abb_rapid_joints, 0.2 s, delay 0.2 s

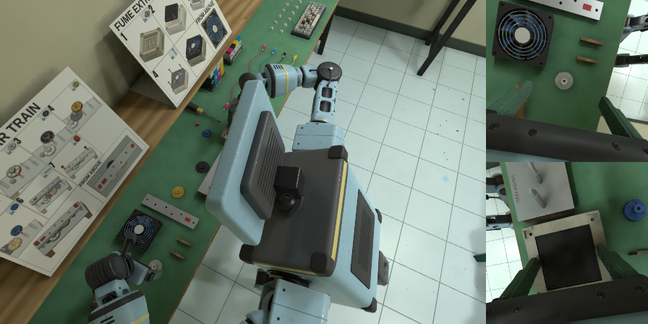R joints 103 94 -68 123 108 -78 -53, 385 -395 856, 6 34 -94, 99 -17 0, 95. L joints 132 53 -85 99 109 -91 -51, 520 242 932, -4 -26 -97, -98 17 0, 110. Torso joints 301. Base. Camera 175 308 1892, 13 -46 -88, -96 -27 0
T_ROB_R: MoveAbsJ [103.3,94.4,-67.6,122.5,108.4,-78.2,-53.4], vmax, fine, tool0;
T_ROB_R: g_MoveTo 95.2;
T_ROB_L: MoveAbsJ [132.3,52.6,-84.8,99.5,109.0,-91.3,-51.0], vmax, fine, tool0;
T_ROB_L: g_MoveTo 110.0;
Set_torso [301.1];
Set_base [0.0,0.0,0.0];

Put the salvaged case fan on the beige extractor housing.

T_ROB_R: MoveAbsJ [106.0,92.7,-62.8,121.3,111.3,-84.3,-50.9], vmax, fine, tool0;
T_ROB_R: g_MoveTo 68.4;
T_ROB_L: g_MoveTo 70.0;
Set_base [-0.2,-0.1,0.0];
